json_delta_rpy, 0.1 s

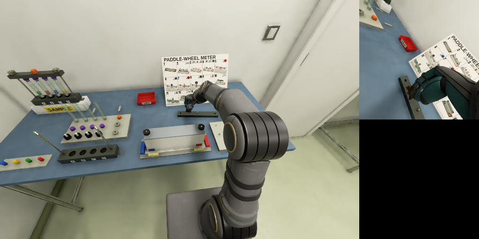R 547 35 107, 5 2 -100, 94 35 5, 5, tips 13 30 104, 20 48 105, 5 47 105. Base. Head -7 47. Camera 19 149 596, 68 -8 -73, -12 -99 0

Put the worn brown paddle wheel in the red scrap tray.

{"arm": {"position": {"x": 13.4, "y": 18.4, "z": -0.6}, "rotation": {"roll": 0.2, "pitch": 0.3, "yaw": -0.1}, "grip": 0.00}}
